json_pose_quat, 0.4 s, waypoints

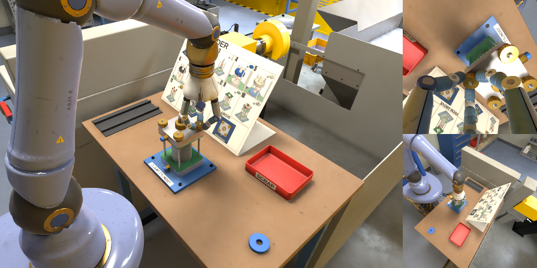R 464 21 164, 0 0 -100, -22 98 0, 20, tips 0 -16 145, 16 10 145, -17 10 145. Base. Camera 1 -407 646, 57 52 -64, 69 -72 3
{"arm": {"position": [0.464, 0.021, 0.164], "rotation": [0.002, 0.110, -0.994, 0.000], "gripper": 0.020, "thumb": [0.000, -0.016, 0.145], "index": [0.016, 0.010, 0.145], "middle": [-0.017, 0.010, 0.145]}, "base": [0.000, 0.000, 0.000]}

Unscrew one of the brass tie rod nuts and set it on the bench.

{"arm": {"position": [0.465, 0.019, 0.165], "rotation": [0.002, 0.456, -0.890, 0.000], "gripper": 0.005, "thumb": [0.000, 0.000, 0.137], "index": [-0.006, -0.005, 0.130], "middle": [0.006, -0.002, 0.131]}}
